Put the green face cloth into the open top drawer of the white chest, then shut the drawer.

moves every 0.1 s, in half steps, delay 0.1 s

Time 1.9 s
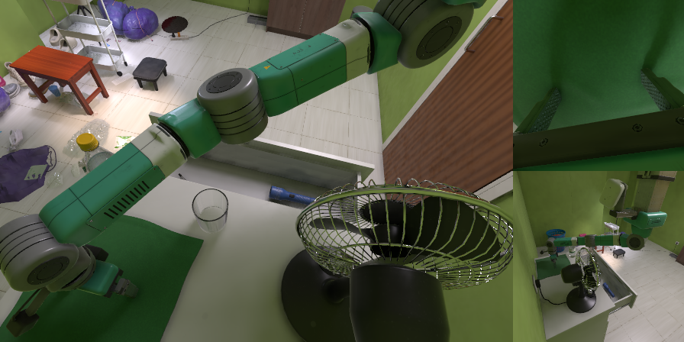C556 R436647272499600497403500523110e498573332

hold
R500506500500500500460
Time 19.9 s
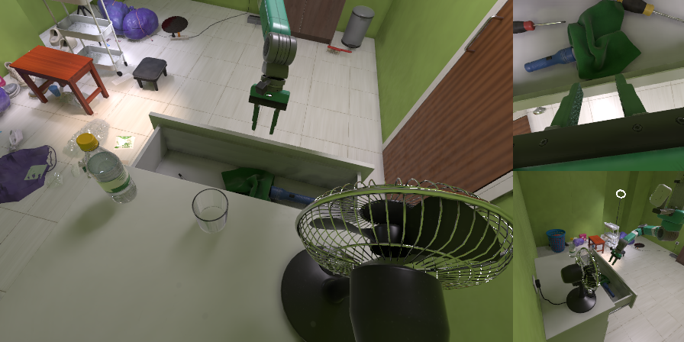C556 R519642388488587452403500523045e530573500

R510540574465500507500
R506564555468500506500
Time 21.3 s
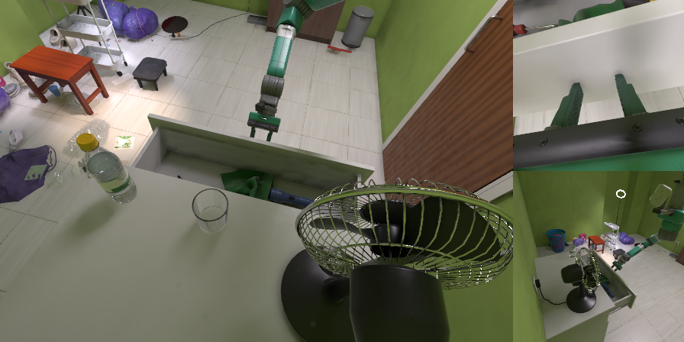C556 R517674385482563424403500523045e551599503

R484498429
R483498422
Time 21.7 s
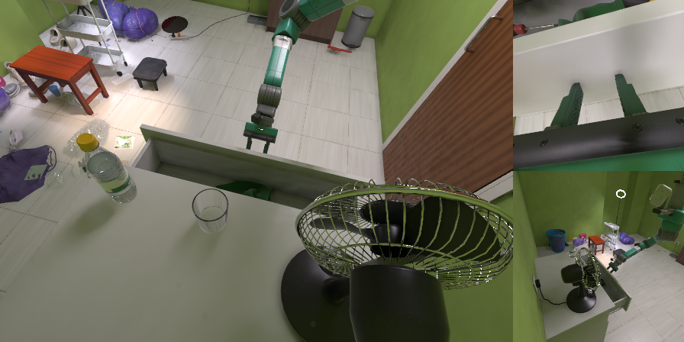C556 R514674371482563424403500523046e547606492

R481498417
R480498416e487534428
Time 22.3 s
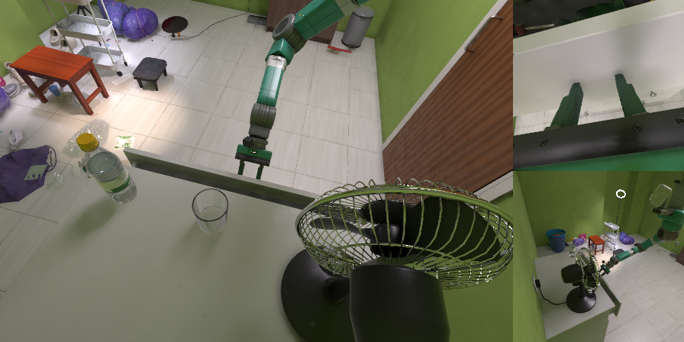C556 R508674346482563424403500523045e541613471

R483500427e483508431
R487498437e485504441
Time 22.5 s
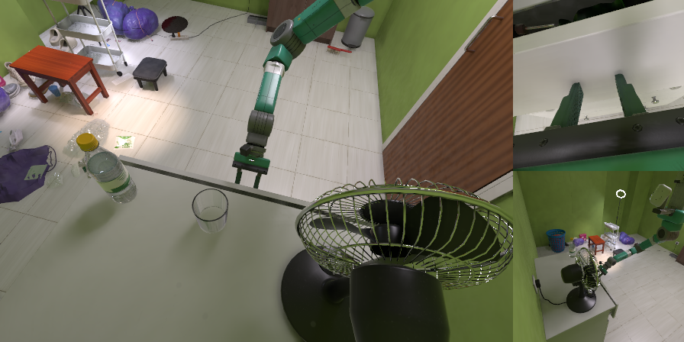C556 R506674338482563424403500523045e540614463

R488498449e487500451
R491498460e490500462
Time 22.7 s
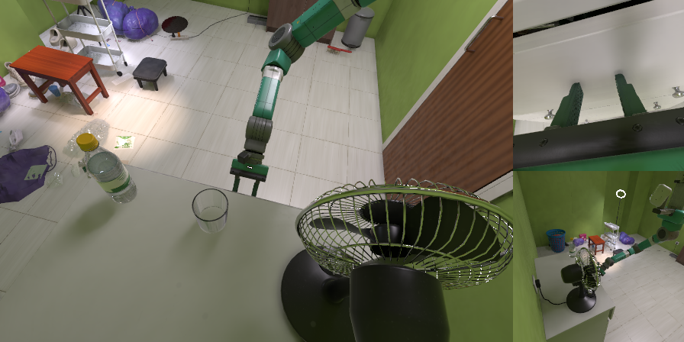C556 R505674333482563424403500523045e538614458

R494498468e493498470
R494500477
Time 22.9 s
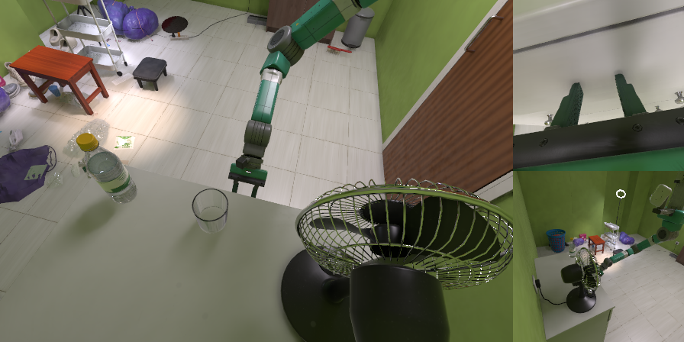C556 R504674330482562424403500523045e537614455

R494500481
R495500488
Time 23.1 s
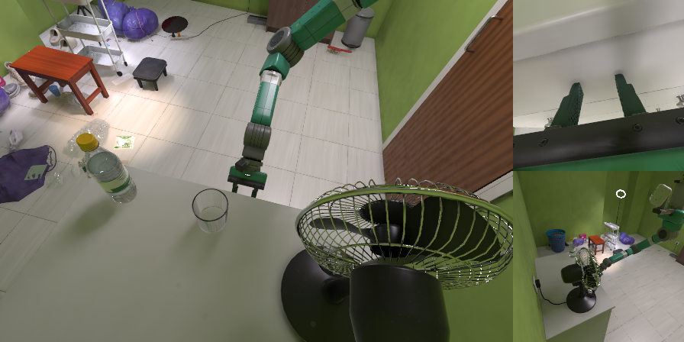C556 R504674329482563424403500523045e537614453

hold
hold
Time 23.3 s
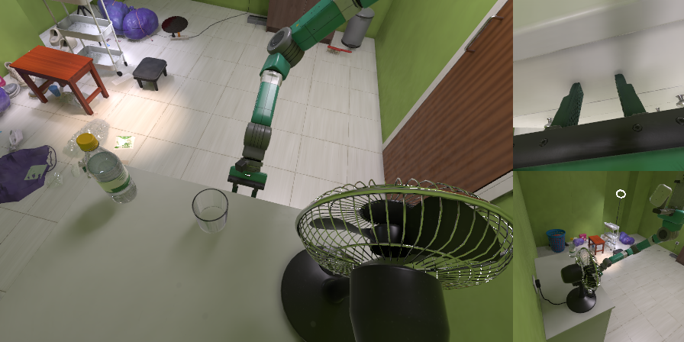C556 R504674329482563424403500523045e537614453

R499496506500500500540
R504490527500500500540
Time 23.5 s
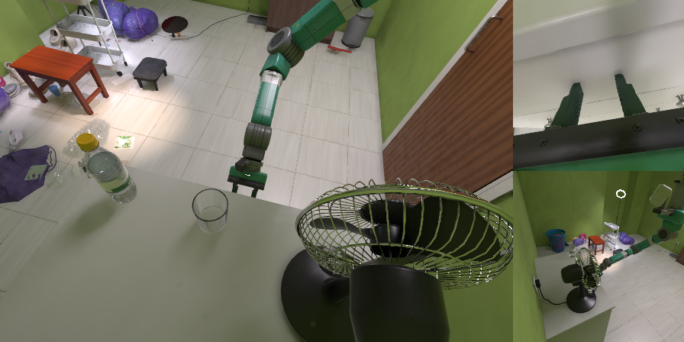C556 R504673329482562424403500523058e537614454

R512488557500500500540
R519484581500500500530
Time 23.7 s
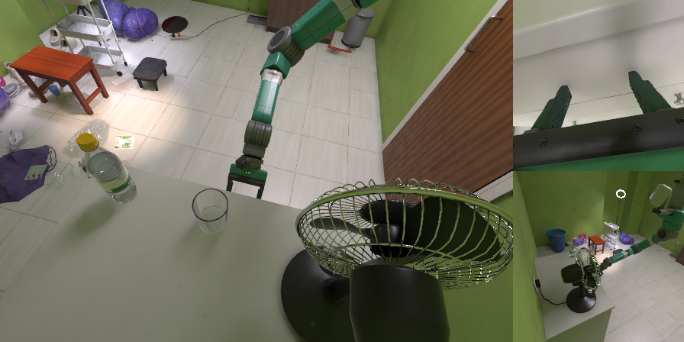C556 R505672334482563424403500523098e539615459

R521480591
R522480594
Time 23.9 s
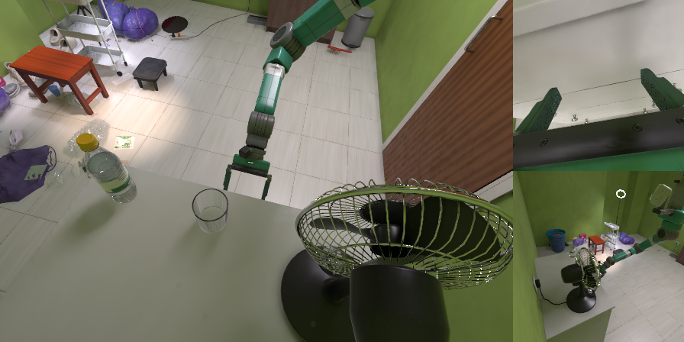C556 R507670343481563424403500524110e542614469

R523482588498498499500
R521484578
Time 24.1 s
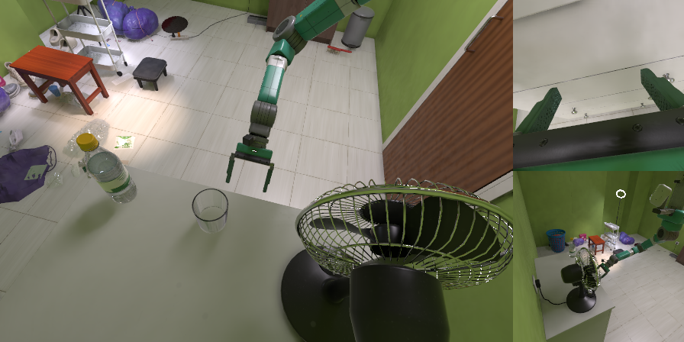C556 R509668352481562424403500523110e544613478

R515488559
R511492541
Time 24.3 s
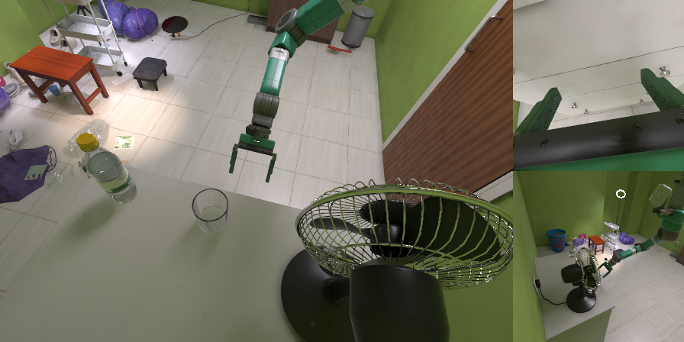C556 R511667359482562424403500523110e546610484

R506496519
R501498507
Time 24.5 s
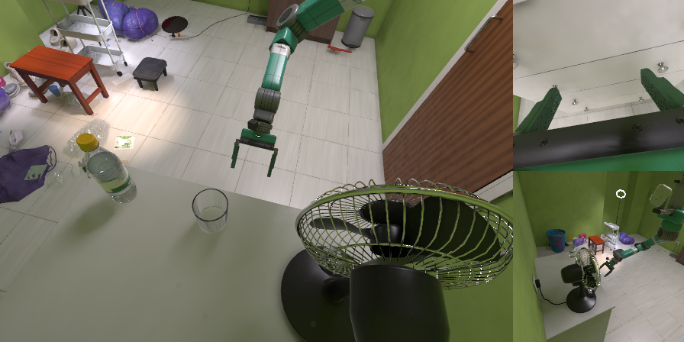C556 R511666361482562424403500523110e546609487

hold
hold
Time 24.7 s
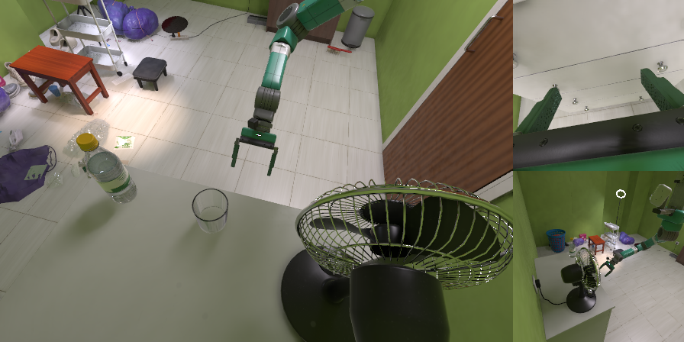C556 R511666361482562424403500523110e546609487

hold
hold
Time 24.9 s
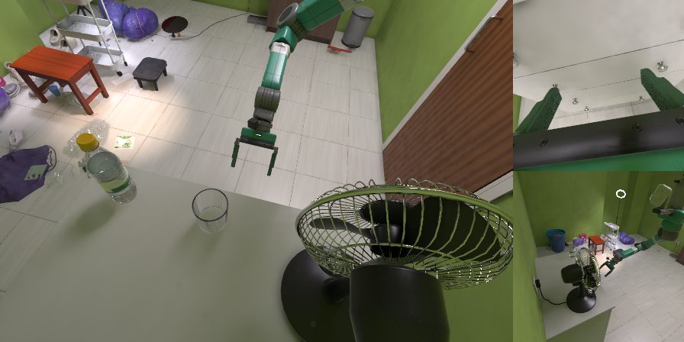C556 R511666361482562424403500523110e546609487

hold
hold
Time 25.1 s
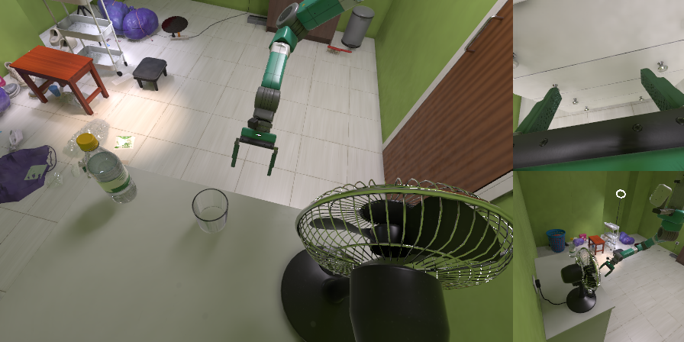C556 R511666361482562424403500523110e546609487

hold
hold
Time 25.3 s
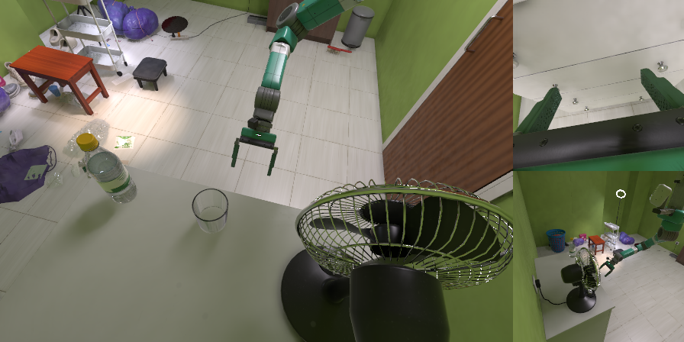C556 R511666361482562424403500523110e546609487

hold
hold
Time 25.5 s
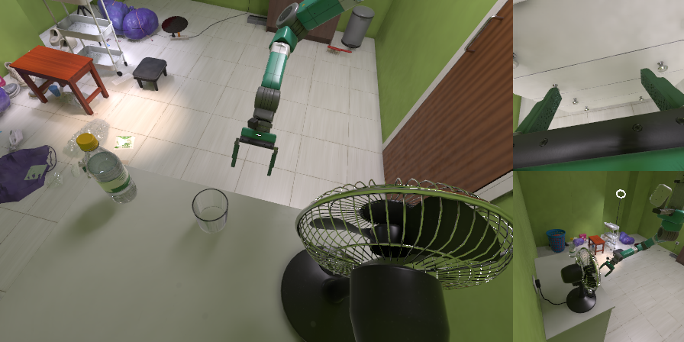C556 R511666361482562424403500523110e546609487

done
